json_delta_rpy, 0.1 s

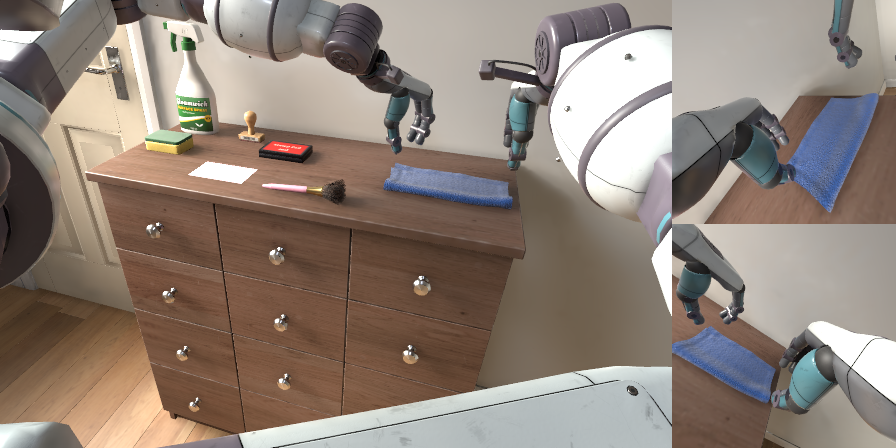R 896 109 1031, 16 15 -98, 68 70 22, 44, tips 21 26 153, 30 91 155, 6 91 155. L 821 314 989, 14 6 -99, -97 -18 -15, 37, tips 21 -29 153, 30 -87 154, 6 -87 155. Camera 285 -365 1300, 41 75 -52, 88 -47 3

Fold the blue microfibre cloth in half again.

{"right": {"position": {"x": -9.8, "y": -10.3, "z": 7.0}, "grip": 0.38}, "left": {"position": {"x": -0.6, "y": -0.6, "z": -0.3}, "rotation": {"roll": 0.0, "pitch": 0.5, "yaw": -3.7}}}
